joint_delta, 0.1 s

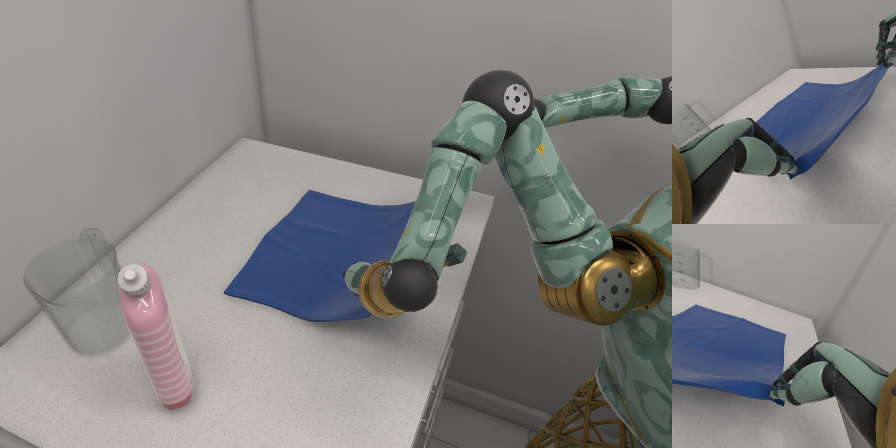R joints 110 -4 70 71 102 34 -123, 433 165 92, -19 38 -90, 88 48 2, 0, tips 13 34 105, 14 45 106, 5 37 56. L joints 145 12 -89 133 -97 79 69, 231 375 94, 15 -34 -93, -90 -44 1, 0, tips 13 -35 105, 13 -47 106, 6 -38 53. Torso joints 682. Camera -196 599 632, 72 -27 -64, -36 -93 -1

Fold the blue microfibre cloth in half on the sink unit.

R589574501631507493572500t507543471i510459467m500500498 L536429403518387553542500t507456470i511544467m500500500 T501
